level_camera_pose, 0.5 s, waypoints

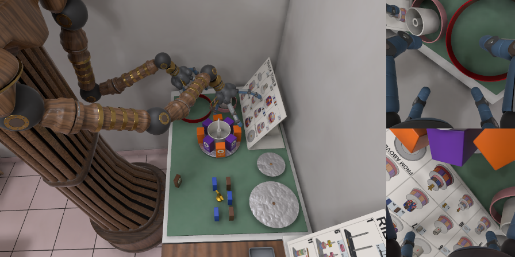R 146 1080 933, 53 84 -14, 0 17 99, 195, tips 0 -131 164, 131 0 165, 0 129 165, -131 0 165. L -90 1045 1081, 48 87 16, -29 32 -90, 136, tips 0 78 178, 78 0 179, 0 -78 179, -78 0 179. Base. Camera 1195, -7 79 60, 100 9 0
R536770483553584486500517599195t500500500i500500500m500500500r500500500 L477761520548587516471532410136t500500500i500500500m500500500r500500500 B500500500

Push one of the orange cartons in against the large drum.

R536770482553584486499517599195i501499500m500501499r499500500 L478761520548587516471532410137
